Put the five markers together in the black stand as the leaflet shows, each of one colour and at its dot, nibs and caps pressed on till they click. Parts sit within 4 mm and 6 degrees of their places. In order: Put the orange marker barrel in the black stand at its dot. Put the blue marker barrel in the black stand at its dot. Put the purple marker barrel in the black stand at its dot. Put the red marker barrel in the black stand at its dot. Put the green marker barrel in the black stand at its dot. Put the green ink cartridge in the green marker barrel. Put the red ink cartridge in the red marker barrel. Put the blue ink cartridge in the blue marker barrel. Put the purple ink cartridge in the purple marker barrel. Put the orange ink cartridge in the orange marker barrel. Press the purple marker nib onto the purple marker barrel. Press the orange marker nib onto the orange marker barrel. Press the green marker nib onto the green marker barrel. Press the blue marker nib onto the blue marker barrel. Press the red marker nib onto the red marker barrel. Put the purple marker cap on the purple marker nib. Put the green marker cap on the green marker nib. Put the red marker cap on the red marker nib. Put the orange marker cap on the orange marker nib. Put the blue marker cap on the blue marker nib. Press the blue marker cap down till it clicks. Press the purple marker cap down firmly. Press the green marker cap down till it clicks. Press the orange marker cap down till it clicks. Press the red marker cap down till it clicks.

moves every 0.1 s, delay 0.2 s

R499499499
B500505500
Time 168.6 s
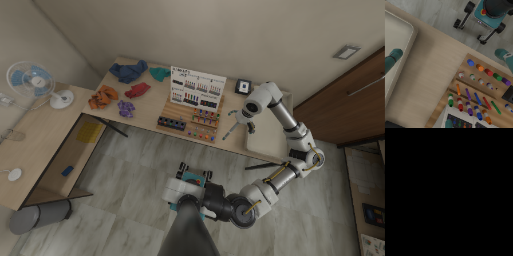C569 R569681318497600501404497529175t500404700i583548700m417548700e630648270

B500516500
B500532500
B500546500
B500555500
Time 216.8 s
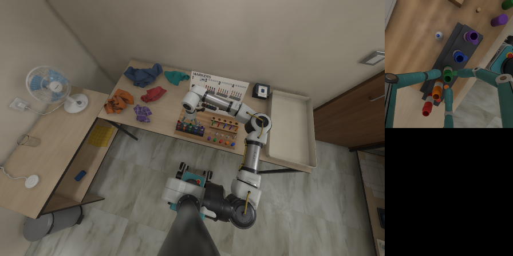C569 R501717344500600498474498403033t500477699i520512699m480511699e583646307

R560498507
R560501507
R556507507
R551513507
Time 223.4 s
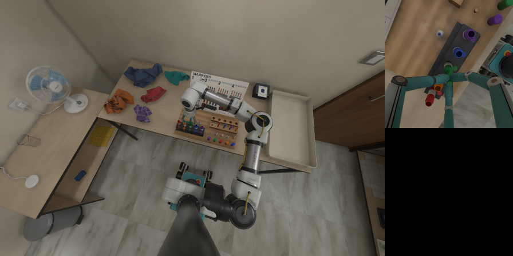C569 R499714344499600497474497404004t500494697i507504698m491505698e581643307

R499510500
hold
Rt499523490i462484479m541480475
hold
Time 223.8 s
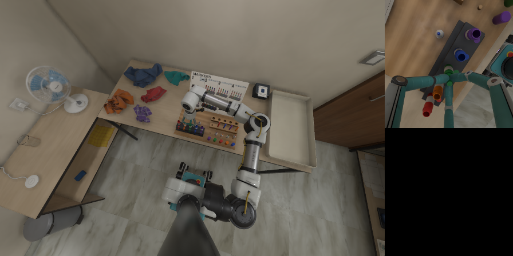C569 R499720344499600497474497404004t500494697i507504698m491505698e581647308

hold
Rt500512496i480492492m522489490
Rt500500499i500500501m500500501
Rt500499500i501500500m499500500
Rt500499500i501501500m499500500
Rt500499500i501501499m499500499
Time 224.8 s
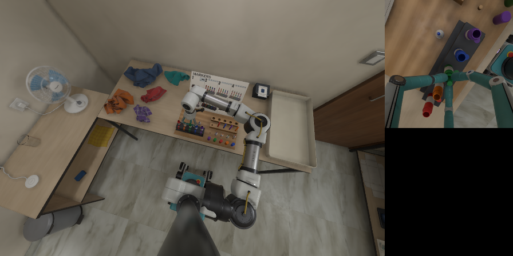C569 R499720344499600497474497404010t500491697i510506698m488507698e581647308

hold
Rm500500501
hold
R500494500t500499500
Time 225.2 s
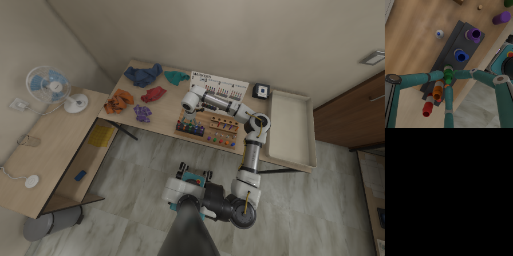C569 R499720344499600497474497404024t500482699i516509699m484510699e581647308

R502486500
R510478501
R523472501
R539472501
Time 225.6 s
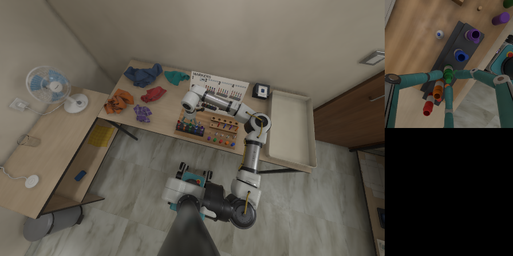C569 R500718345499600497474497404025t500481699i516510699m484510700e582646307

R553478502
R562486502
R565494501
R565499502
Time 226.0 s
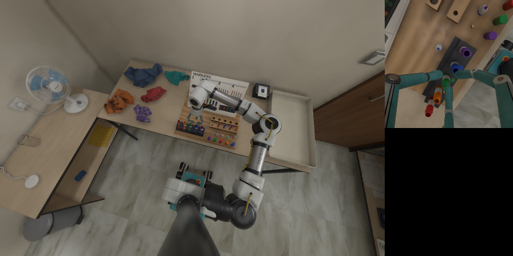C569 R512709345499600498474498404025t500481699i516510699m484510700e592642303

R564503502
R561508502
R557516501e534509472
R546524499e527510476
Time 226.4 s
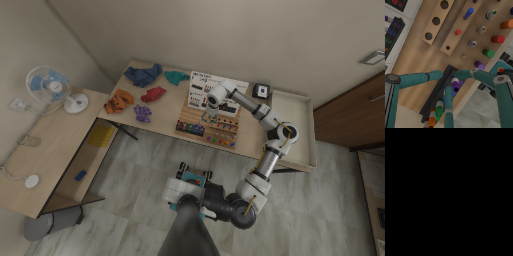C569 R535708347498600498474497404025t500481699i516510699m484510700e608643293

R530531499e518514484
R515531499
R505526499
R500516500
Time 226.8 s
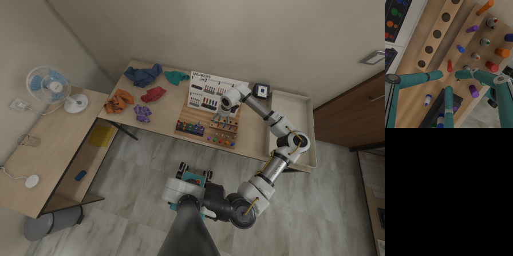C569 R552716347499600497474497404025t500481699i516510699m484510700e618646285

hold
hold
hold
R499499499
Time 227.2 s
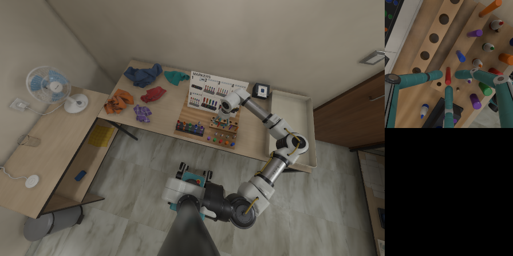C569 R554724347499600497474497404025t500481699i516510699m484510700e619650284

hold
Rt500505501i496498501m505497500
Rt500510501i492495501
Rt500505500i496497500m505497500
Rt500505500i496497500m505497500
Rt500507498i492495497m508495497
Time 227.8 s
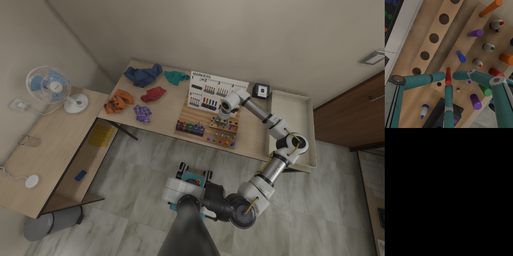C569 R554724347499600497474497404013t500488700i511506700m488507700e619650284

Rt500516494i482490492m517490492
R499494499t500519492i477487489m523487489
R499485499t500514494i482489491m517490492
R498471500t500512495i483490492m515490492
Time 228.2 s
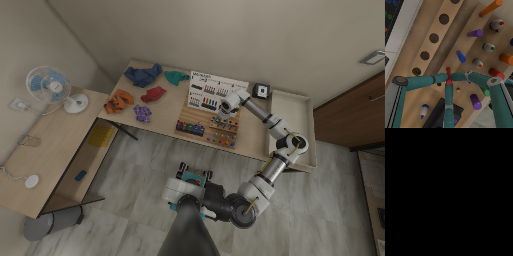C569 R554724347499600497474497404006t500491699i508505699m492505699e619650284

R498457500i484490493m515490493
R490448500t500513495i483490492m516490492
R476445500t500515494i480488490m519488491
R460451501t500516494i479488490m520488491
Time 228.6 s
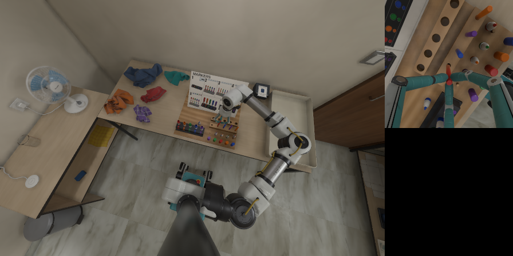C569 R554713347499600498474497404005t500492698i508505699m492505699e619646284

R446460502m520487490
R438472503
R434482502
R433489502e455489527
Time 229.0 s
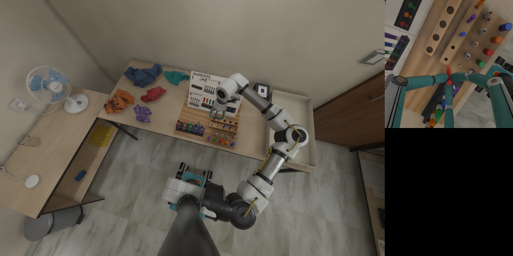C569 R540697348499600497474497404005t500492698i508505699m492505699e611638290

R432494502
R432496502
R431499501
R432500502
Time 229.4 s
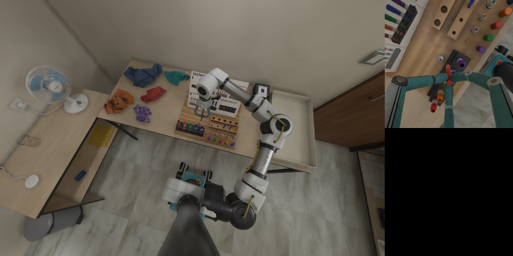C569 R516693349499600497474497404005t500492698i507505699m492505699e594633300

R432501503
R437501503
R445502502
R457504501t500515494m520488491
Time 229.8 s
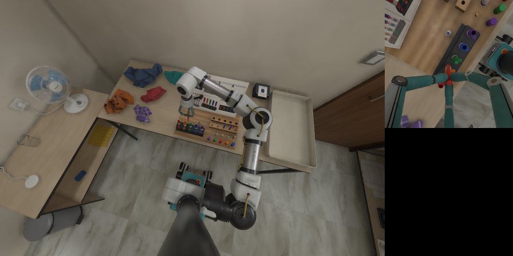C569 R496693349500600497474497404005t500492698i507505699m492505699e574632307

R470507500
R482507500
R491504499
hold
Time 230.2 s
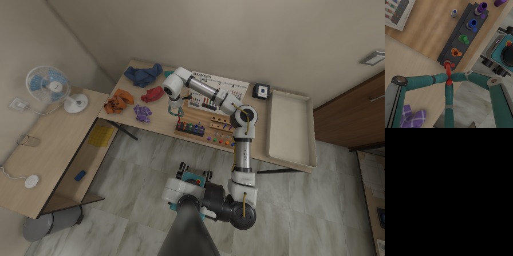C569 R479695350499600497474497404005t500492698i507505699m492505699e560632310

hold
hold
hold
R500500499
R500501499
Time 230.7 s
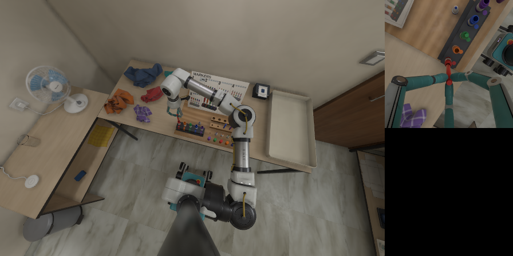C569 R478696350499600497474497404005t500492698i507505699m492505699e558633310

R500503499
R499505499
R499506499
R499506499
R499505499
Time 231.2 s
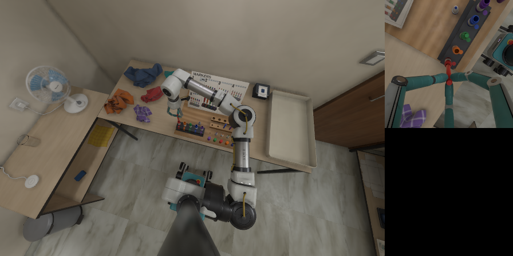C569 R478697350499600497474497404005t500492698i507505699m492505699e559633311

R499505499
hold
Ri479487489
hold
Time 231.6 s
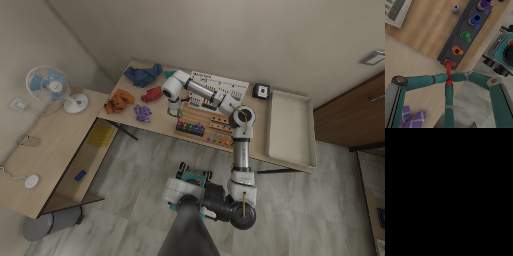C569 R478700350499600497474497404005t500492698i507505699m492505699e559635311

hold
R499507500t500516494i478487489m521488490
R498517500
R498529500
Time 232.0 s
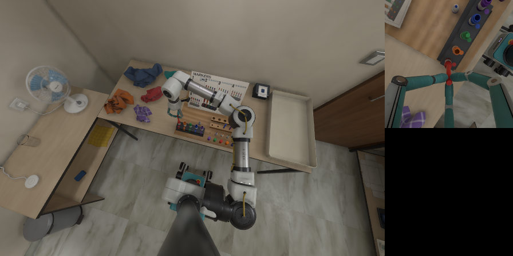C569 R478700350499600497474497404005t500492698i507505699m492505699e559635311

R497536499
R498537499
R498534499
R499525500
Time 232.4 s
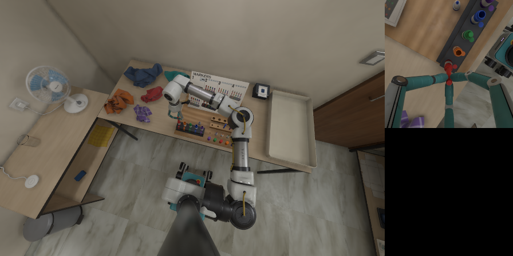C569 R477709350499600497474497404005t500492698i507505699m492505699e559639312

R499518500
R499509500
R499504499
hold
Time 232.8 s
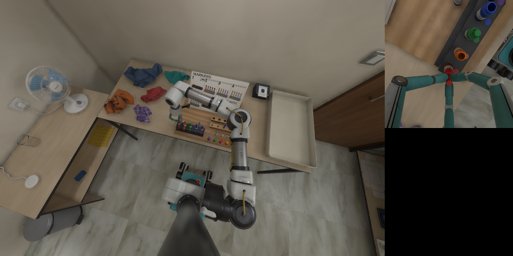C569 R477718350499600497474497404005t500492698i507505699m492505699e559645312

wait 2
Rt500508497i489493495m511493495
Rt500499500i500500501m500500501
R499499499i501500500m499500500
Rt500499500i501501500m499501500
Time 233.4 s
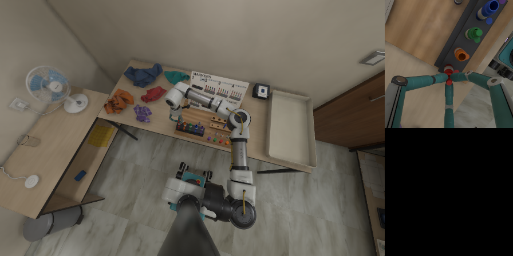C569 R477720350499600497474497404006t500491699i508505699m492505699e559645312

Rt500499500i501501499m499501499
Rt500498500i502501500m498501500
Rt500492500i506503500m494503500
hold
Ri504502500
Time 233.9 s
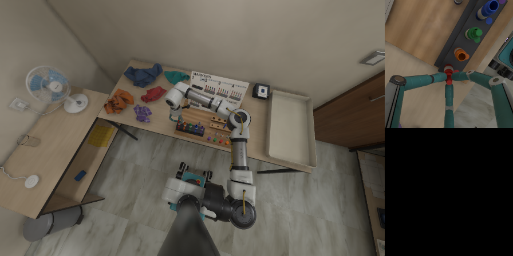C569 R477720350499600497474497404011t500489699i510506699m489507699e559645312

hold
Ri501501500m499500500
R499498500t500499501
R500493500
R502486499
